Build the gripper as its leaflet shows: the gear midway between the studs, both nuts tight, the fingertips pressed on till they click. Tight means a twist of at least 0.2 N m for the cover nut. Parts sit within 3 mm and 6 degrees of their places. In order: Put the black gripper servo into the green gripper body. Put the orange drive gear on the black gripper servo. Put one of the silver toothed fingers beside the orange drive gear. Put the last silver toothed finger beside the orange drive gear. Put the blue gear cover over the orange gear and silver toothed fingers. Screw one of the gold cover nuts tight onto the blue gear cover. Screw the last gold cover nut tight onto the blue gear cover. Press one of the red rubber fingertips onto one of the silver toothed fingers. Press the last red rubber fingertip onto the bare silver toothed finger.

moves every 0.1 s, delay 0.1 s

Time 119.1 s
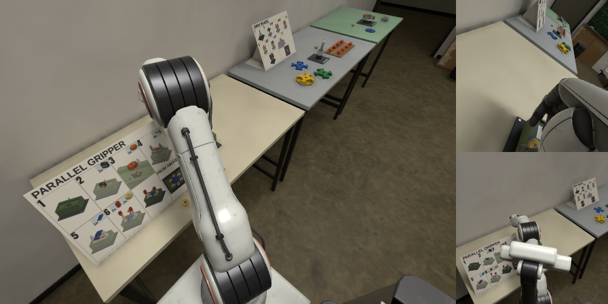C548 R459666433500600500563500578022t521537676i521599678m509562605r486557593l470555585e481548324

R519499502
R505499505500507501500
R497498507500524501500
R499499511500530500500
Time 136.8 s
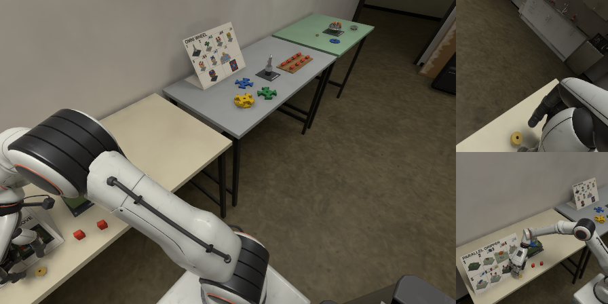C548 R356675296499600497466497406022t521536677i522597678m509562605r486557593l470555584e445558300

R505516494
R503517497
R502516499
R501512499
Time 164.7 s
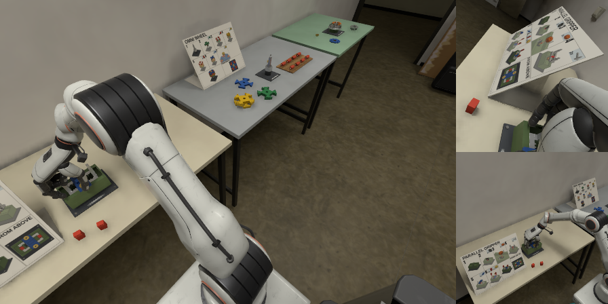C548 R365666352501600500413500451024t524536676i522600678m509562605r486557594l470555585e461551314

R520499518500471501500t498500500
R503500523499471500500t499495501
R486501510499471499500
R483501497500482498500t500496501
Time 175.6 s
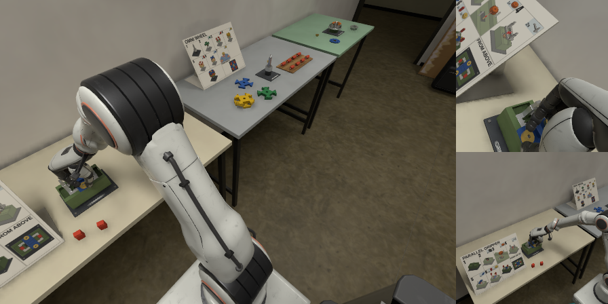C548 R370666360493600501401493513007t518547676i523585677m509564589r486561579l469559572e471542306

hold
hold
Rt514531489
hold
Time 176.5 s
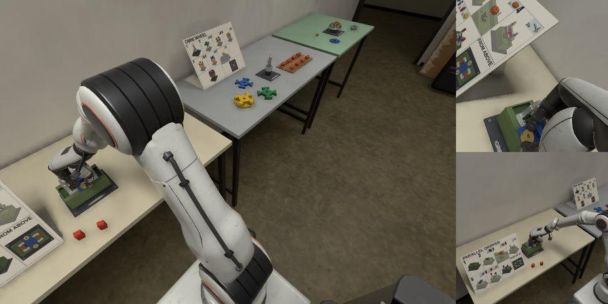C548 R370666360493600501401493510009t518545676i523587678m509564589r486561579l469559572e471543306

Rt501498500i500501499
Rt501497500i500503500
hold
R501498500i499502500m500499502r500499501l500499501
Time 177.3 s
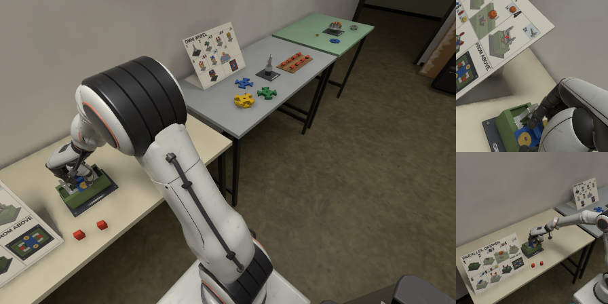C548 R370661359493600501401493509020t520538676i522595678m509562595r486559585l470556577e474540304

R520494469500483498500m499501506r499500505l501499504
R524506461500478497500m500500503r500500503l500500502
R527514457500475496500m500500503r500500503l500500503
R527516457500475496500m500500503l500500502
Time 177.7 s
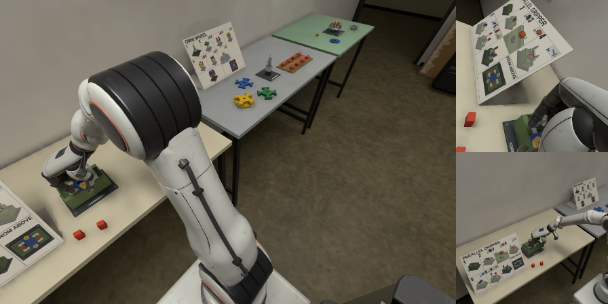C548 R379660345496600501402496482020t521537676i522596678m509562602r486558591l470555582e478538300

R524518462500478497500m500500503r500499502l501500502
R520520468499482497500
R513520481499489498500
R506519491499494499500
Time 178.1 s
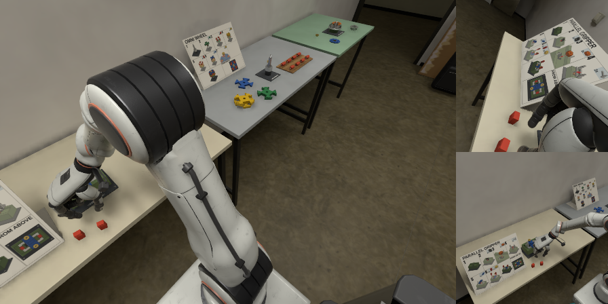C548 R388668330499600501411500454020t521537676i522596678m509561605r486557594l470555585e477538299

R503512497
hold
R501500500
hold
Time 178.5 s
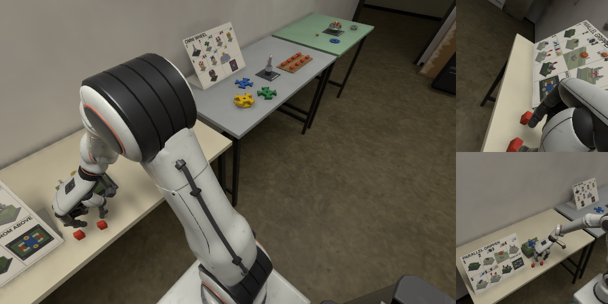C548 R389672329499600500413500451020t521537676i522596678m509561605r486557594l470555585e476539301

hold
hold
R504504501
R507511502
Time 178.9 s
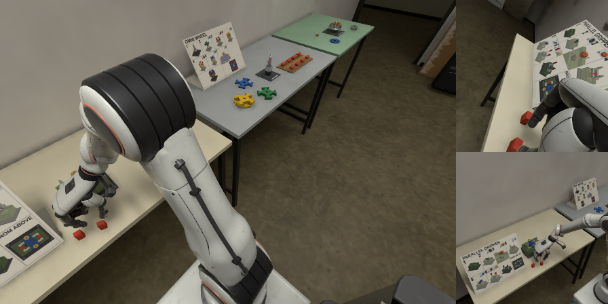C548 R389673329500600500413500451020t521537676i522596678m509561605r486557594l470555585e475539301

R506516502
R503518501
R501517500
R501512500500500500500
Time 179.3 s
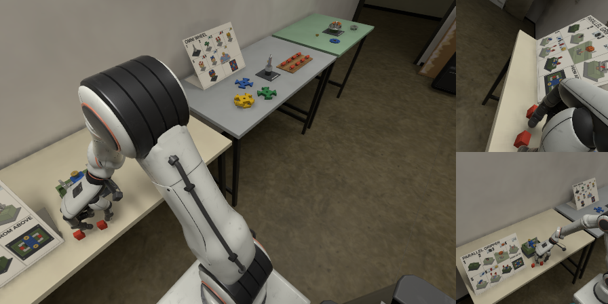C548 R390680329500600500413500451020t521537676i522596678m509561605r486557594l470555585e472541304

R501506500
hold
hold
hold
Rt500504501i499495500
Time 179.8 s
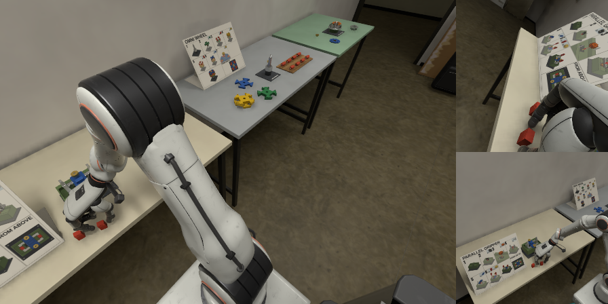C548 R390682329500600500413500451020t521537676i522596678m509561605r486557594l470555585e471542305

Rt500510501i500489500
Rt500511500i500488500
Rt500503499i500497499
Rt501508498i501492498m500500498r500500498l500500498
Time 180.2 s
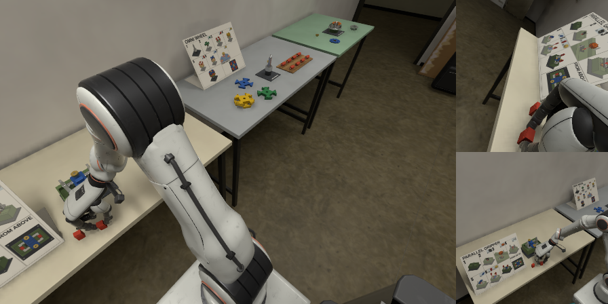C548 R390682329500600500413500451007t521546677i522587678m509562605r486557594l470555585e471542305

Rt502515495i503485495m500499495r500500496l501500496
Rt502520494i503481494r500500496
Rm500500495r500500496l501501496
Rm500500495r500500496l501501496
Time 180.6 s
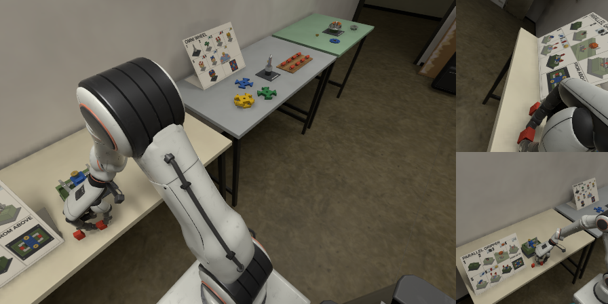C548 R390682329500600500413500451004t521548676i522585678m509561600r486557589l470556580e471542305

Rr500500496
Rm500500496r500501496l500501497
Rm500500496r499501496l500501497
hold
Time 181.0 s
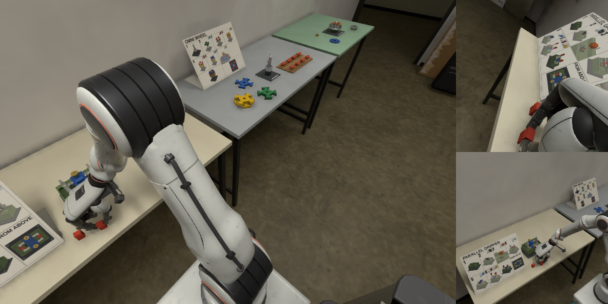C548 R390682329500600500413500451004t521548676i522585678m510561595r486558584l470557576e471542305

R500495500m500500496r499501497l500501497
R500487501500501500500
R497481503500504500500m500501497r500502498l500501498
R494480505500507500500
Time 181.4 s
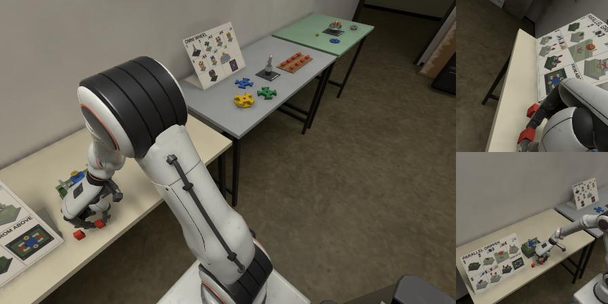C548 R390677330500600500412500453004t521548676i522585678m510562591r486559581l469558573e473540303

R490480508500511500500m500502498r500502498l500501499
R487477510500514500500
R484474513500518500500
R479470517501523501500
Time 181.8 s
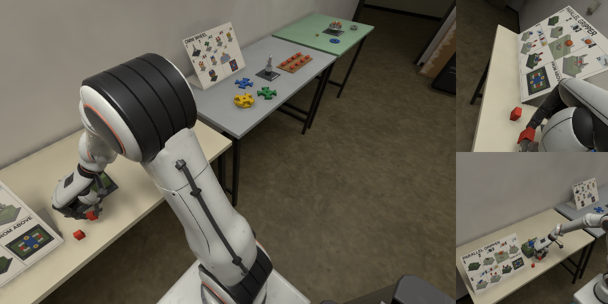C548 R384668334500600500404500473005t521548676i522585678m510564589r486560580l469559572e477538299

R476469519501525501500
R477472517501524501500
R479476516501522501500
R482481515501520500500
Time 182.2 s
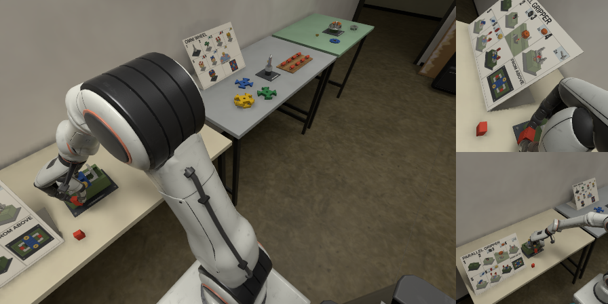C548 R374657342500600500400500508005t521548676i522585678m510564589r486560580l469559572e479536295

R483484513501518500500
R484487512502516501500
R485488512502516501500
R485489512501516500500
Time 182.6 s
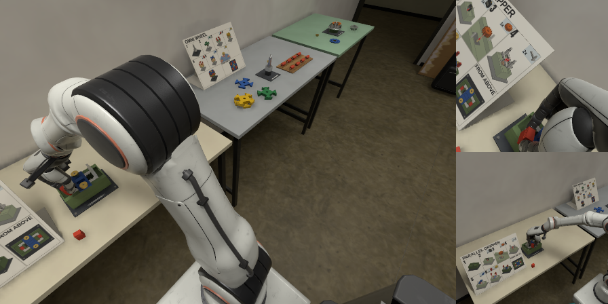C548 R367651348500600500406500534005t521548676i522585678m510564589r486560579l469559572e477537295

R485490511501516500500
R485491512501516500500
R484492513502517500500
R484493514502518500500
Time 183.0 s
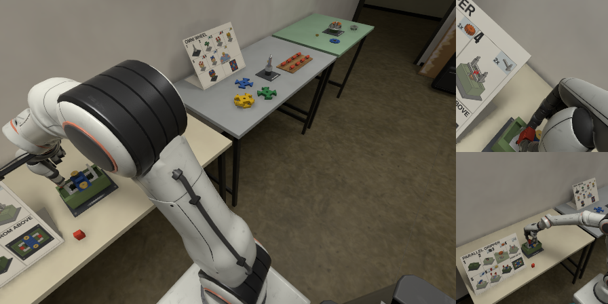C548 R359648354500600500417500556005t521548676i522585678m510564589r486560579l469559572e472539295

R487498511502515500500
R491503509501510500500
R496505505501505500500
hold
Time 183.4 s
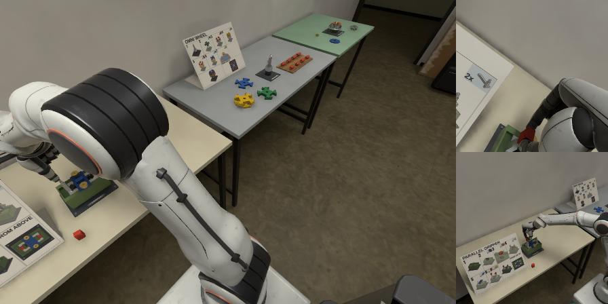C548 R355648358501600500428500569005t521548676i522585678m510564589r486560579l469559572e467541296

hold
R502499500501500500500
hold
hold
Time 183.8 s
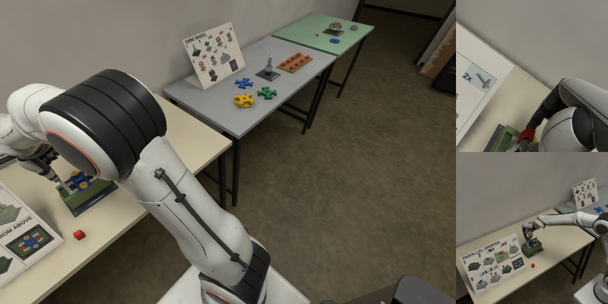C548 R355648358501600502428499569005t521548676i522585678m510564589r486560579l469559572e467541296

hold
R502501500500499500500
R503503500
R503504500501498500500
R502503500
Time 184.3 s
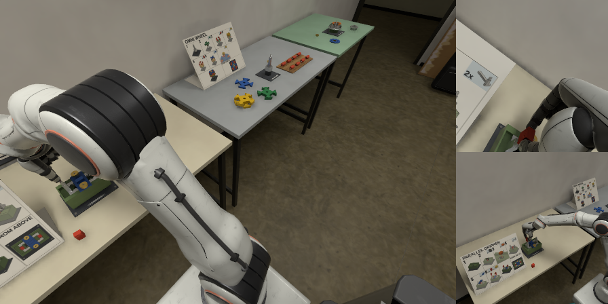C548 R355650358501600502427499568005t521548676i522585678m510564589r486560579l469559572e467541296

R502502500
hold
R502501500
hold
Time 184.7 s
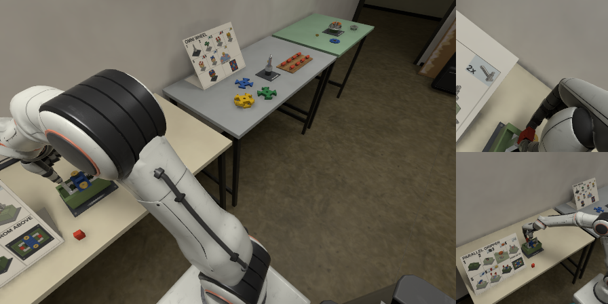C548 R355651358501600503426499567005t521548676i522585678m510564589r486560579l469559572e467541296

R501501501
R501501500
R501503500
hold
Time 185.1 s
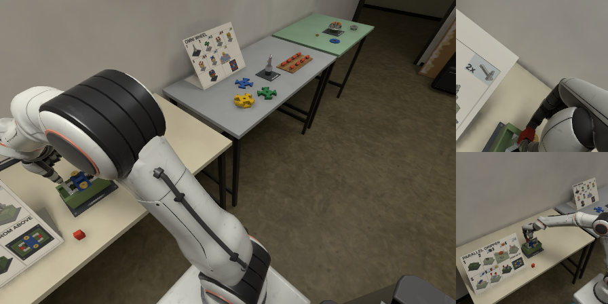C548 R355651358501600503426499567005t521548676i522585678m510564589r486560579l469559572e466542296

R502498500
hold
hold
hold
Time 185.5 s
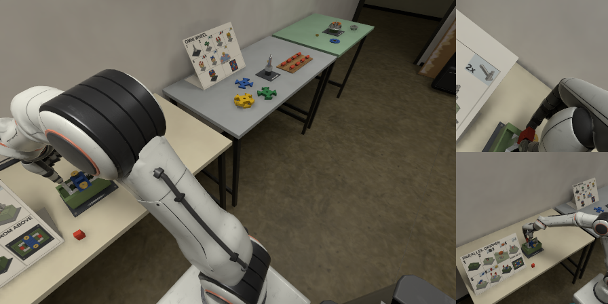C548 R355651358501600502426499567005t521548676i522585678m510564589r486560579l469559572e467541296

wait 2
R501496500
R501493500
R501493500
hold
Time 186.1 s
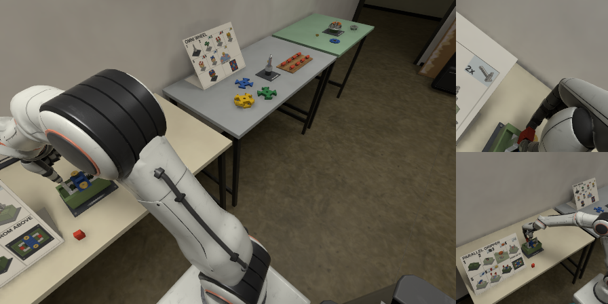C548 R355650358501600502426499568005t521548676i522585678m510564589r486560579l469559572e467541296

hold
hold
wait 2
R501500500500501500500
R501502501500502499500
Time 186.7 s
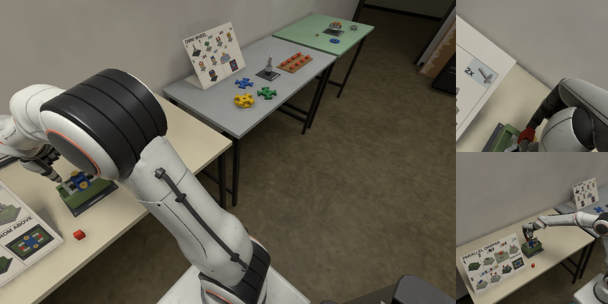C548 R355650358501600502427499568005t521548676i522585678m510564589r486560579l469559572e467541296

R501503502500502499500
R501504501
R502505500
R502504500
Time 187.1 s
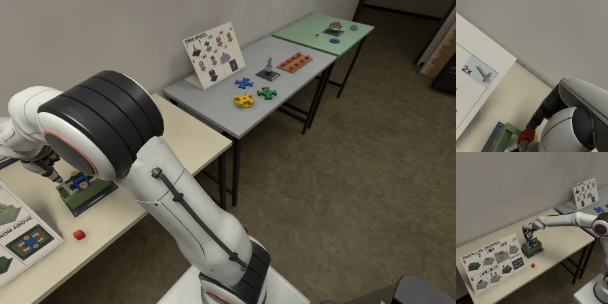C548 R355652358502600502428500569005t521548676i522585678m510564589r486560579l469559572e466542297

hold
R501498500
hold
hold
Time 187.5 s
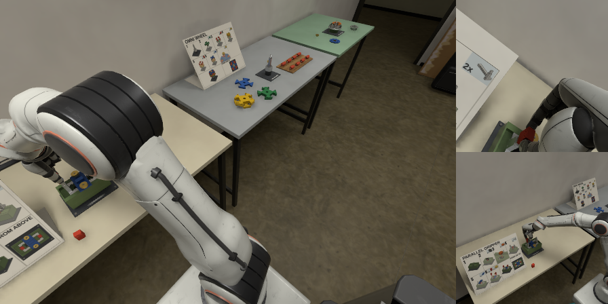C548 R355652358502600502428500569005t521548676i522585678m510564589r486560579l469559572e466542297

hold
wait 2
R501503500
R501506500500500501500
R502507500
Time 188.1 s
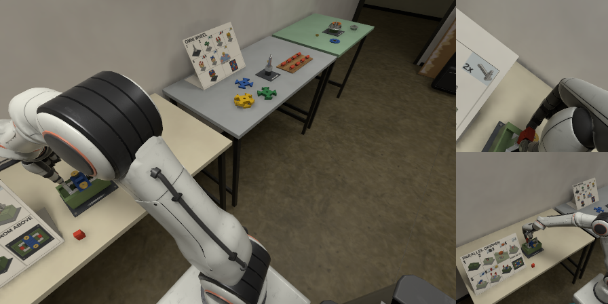C548 R355653358502600502428499569005t521548676i522585678m510564589r486560579l469559572e465542297

R502506500t503518495r499501500
R502507500
R502507500
R502507500
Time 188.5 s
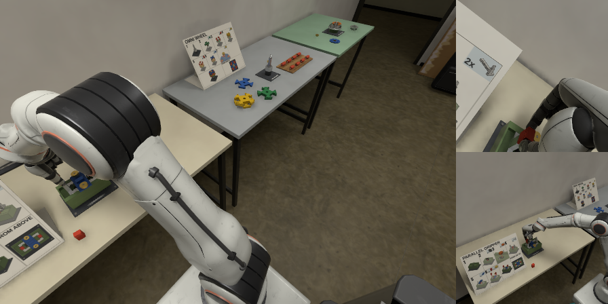C548 R355655359501600503428499569006t522547676i522585677m510564589r485561580l469559572e464543297

R502508500
R502508500
R502506500
R502502500
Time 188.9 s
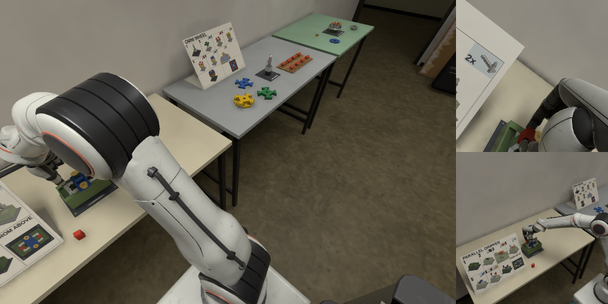C548 R355656359501600503428499569006t522547676i522585677m510564589r485561580l469559572e464543298

R502499500
R502498500
hold
hold
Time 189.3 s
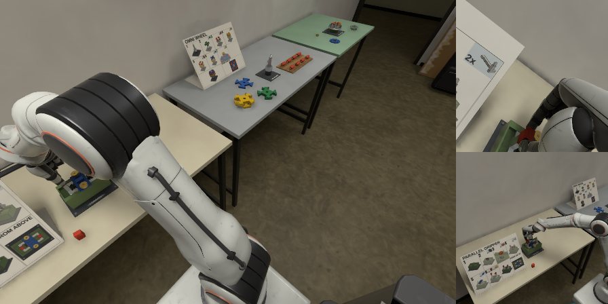C548 R355656359501600502428499569006t522547676i522585677m510564589r485561580l469559572e464543297

hold
Rt501510497i501491497
Rt501500500i500499500
R501499500t500499500i500501500
Rt500498500i500501500
Rt500498500i500502500
Rt500498500i499503500
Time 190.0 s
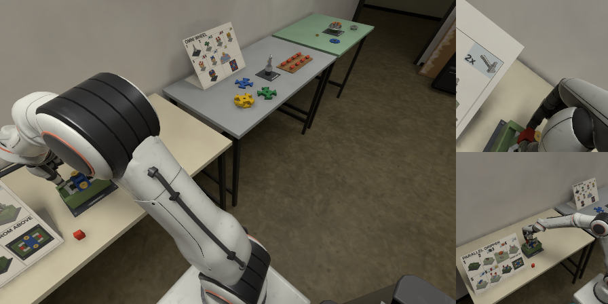C548 R355656359501600502428499569010t522544677i522587678m510564589r485561580l469559572e464543297

Rt500492500i499509500m500499506r500499502l501498504
Rt500493500r500497509
Rm499498511r500499507l501497508
Rm499500506r500499504l500499505
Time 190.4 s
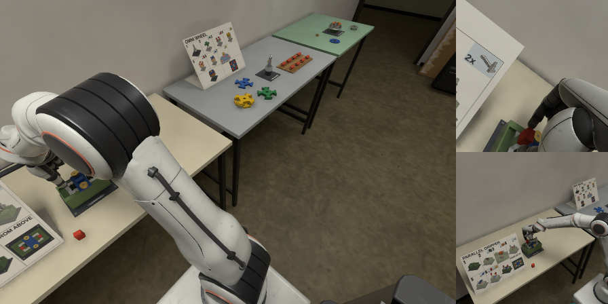C548 R355656359501600502428499569020t521537677i521596678m510562596r485558587l469557577e464543297

R502493499m499501506r500500503l500500505
R503483498500501500500m500501505r500500503l501500502
R505477493m500500503r500500503l501500502
R508477487499501500500m500500503r500500503l501500502
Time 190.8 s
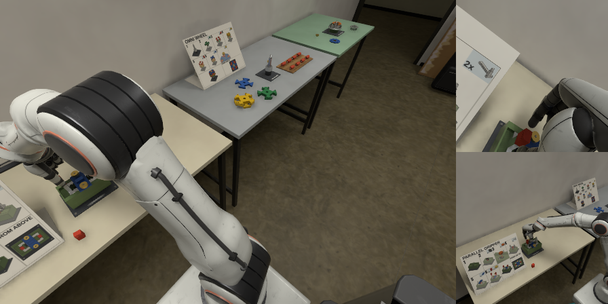C548 R356651357501600502428499570021t521537677i521597678m509562603r485559590l469556582e467541296

R513479478499502500500m500500503
R518480468499503500500r500499502l501499502
R522489459499504500500r500499502
R525506453499505500500
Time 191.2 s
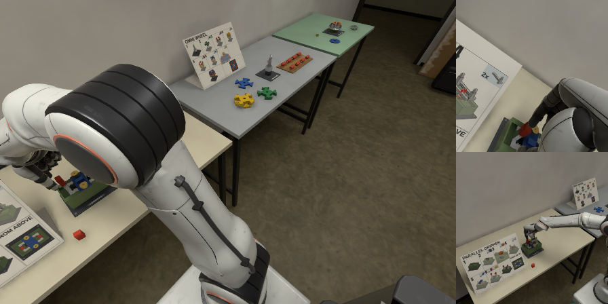C548 R362643344500600502432499573021t521537677i521597678m509562605r486558593l470555584e477536288

R525525454499505500500
R522540459498504500500
R519547465498503499500
R515546471498503499500
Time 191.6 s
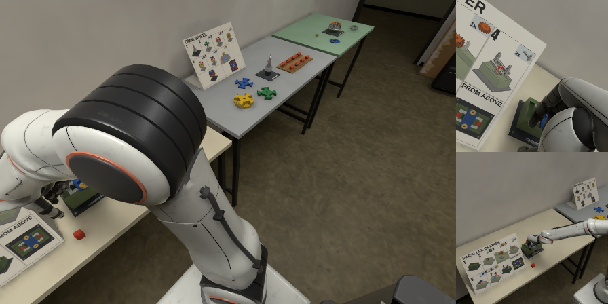C548 R371658327499600501436499577021t521537677i521597678m509562605r486557594l470555585e480535284

R511539480
R507530490
R504520496
hold
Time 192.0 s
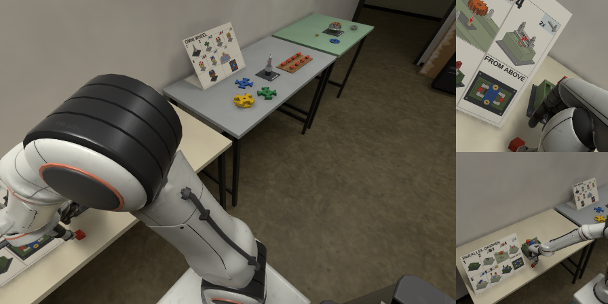C548 R374672321500600500438500578021t521537677i521597678m509562605r486557594l470555585e474536284

hold
hold
R501499500
R501505501500501500500
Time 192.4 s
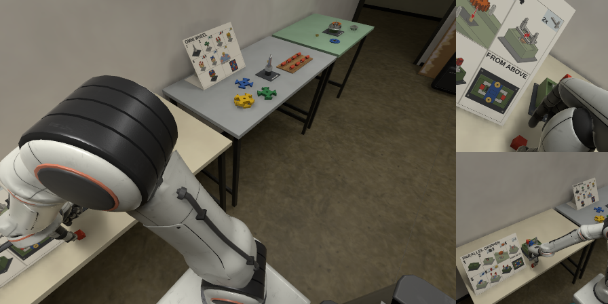C548 R374672321500600499438500578021t521537677i521597678m509562605r486557594l470555585e474537284

R502515502500502500500t500505499i500495499m500500499r500500499l500500499
R503522503t500502500i500498500m499500500r500500501l501500500
R502523502t500503500i500498500r501500500l501500500
R501516501t501509498i501492498m500500497r500500497l500501498
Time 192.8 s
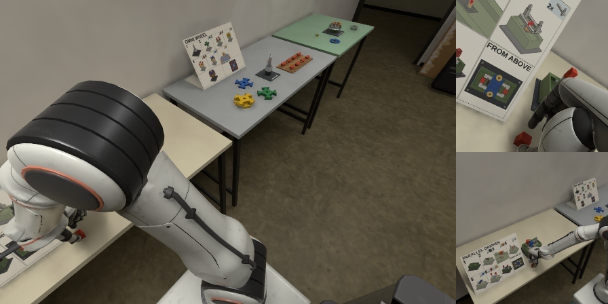C548 R375680321500600499439501579017t521539676i522595678m509562605r486557594l470555584e468539285

R501506500t499500500i500499500m500500501r500499500l500501500
Rt500506499i500494499m500500499r500500499l500500499
Rt499495501i499503501m500500502r500500502l500499502
Rt500502500i500498500r500501500l501500500
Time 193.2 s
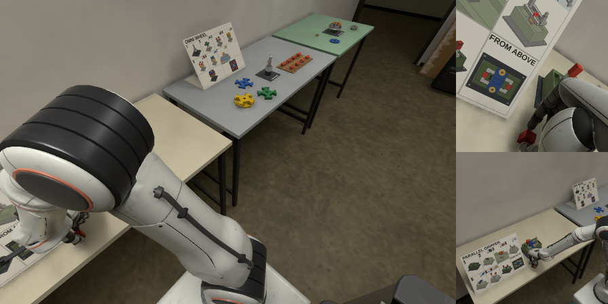C548 R375682321500600499439500579012t521543676i522591677m509561604r486557593l470555584e466540285

Rt500501501i500499501m500500502r500500501l500500501
Rt500508501i500492501
Rt500509501i501490501
Rt500502499i500497499
Rt501509497i501491497m500500497r500500498l501500498
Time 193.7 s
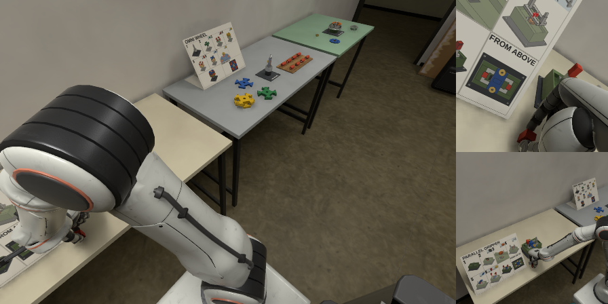C548 R375682321500600500439500579002t521549677i522584679m509562606r486557593l469556585e466540285

Rt501516494i502485494m500499495r500500496l501501496
Rt502521494i503482494r500500496
Rm500500495r500500496l501501496
Rt502519494m500500495r500500496l501501497
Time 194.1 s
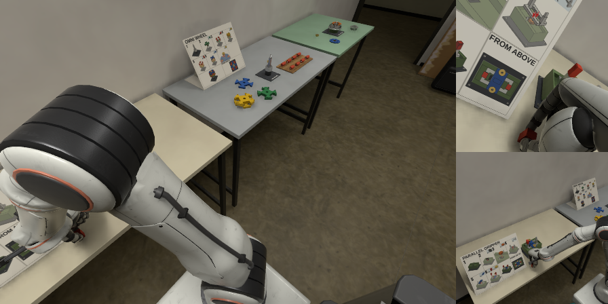C548 R375682321500600500439500579000t521551676i523583678m509561601r486557590l470556581e466540285

Ri503482494r500500496l501501497
Rm500500496r500501496l500501497
Rm500500496r500501496l500501497
hold
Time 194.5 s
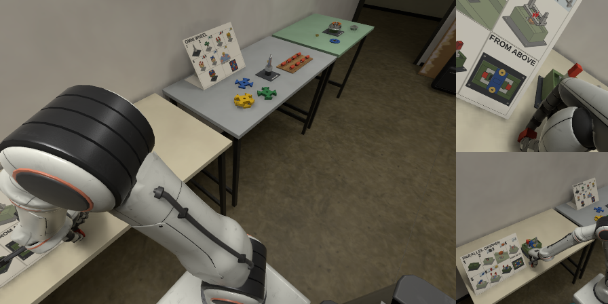C548 R375682321500600500439500579000t521552676i523583678m509562596r486557585l470558577e466540285

R501495501500501500500m500500496r499501497l500501497
R501486503500502500500
R501480507500504501500m500501497r499502498l500501497
R501479512500508501500
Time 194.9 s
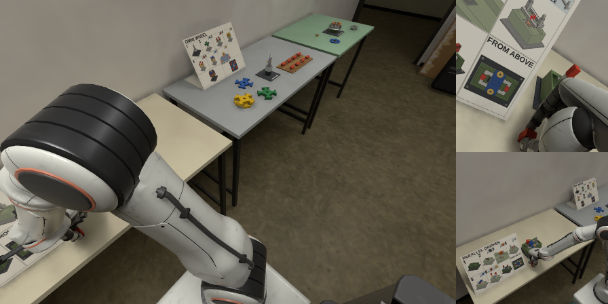C548 R375678322500600500441500581000t521552676i523583678m509562591r486558581l469559573e469538285

R500479517500513500500m500502498r500502498
R499478522500517499500
R499475529500521499500
R499470535500526500500
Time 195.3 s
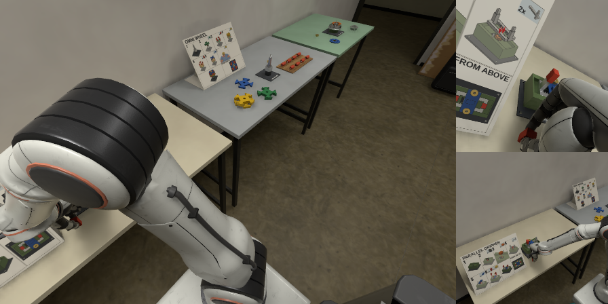C548 R374669330499600500459500591001t521552676i523583678m509564589r486560579l469559572e470538286

R499469539500529500500
R499471540501530499500
R498474540501530499500
R498477540501530499500
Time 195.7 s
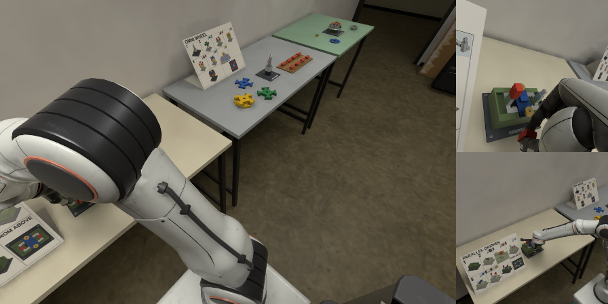C548 R373656347499600500501500600001t521552676i523583678m509564589r486560579l469559572e464541290

R498481540500530499500
R498484541500530499500
R498487540501529499500
R499490537501527499500
